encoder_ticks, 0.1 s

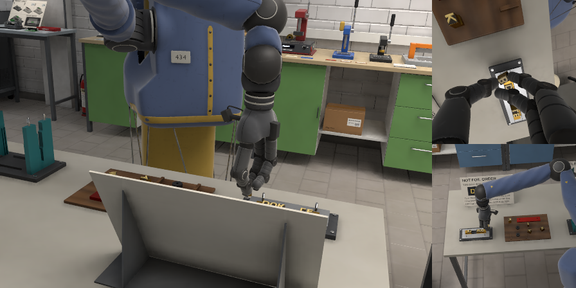R joints 115 16 -117 90 -70 27 34, 811 -11 961, -6 3 -100, -62 79 6, 4, tips 0 -22 176, 15 16 178, -15 -7 163. Torso joints 605. Base. Camera 1599 -322 1358, -90 26 -35, 26 97 4
3360,2231,715,3073,1253,2361,2440,4,0,-22,176,15,16,178,-15,-7,163,605,0,0,2048

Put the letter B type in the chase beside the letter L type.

3333,2173,732,2984,1242,2373,2513,0,0,-20,176,15,12,178,-15,-8,164,605,0,0,2048
